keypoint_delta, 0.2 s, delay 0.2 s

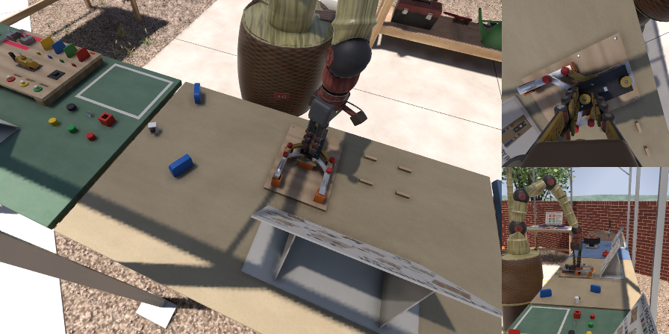R 205 563 459, 0 100 0, 70 0 71, 26. Base. Camera 1501, 3 83 55, 100 -4 0

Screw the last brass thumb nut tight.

R500501499541499487457499511 B500500500
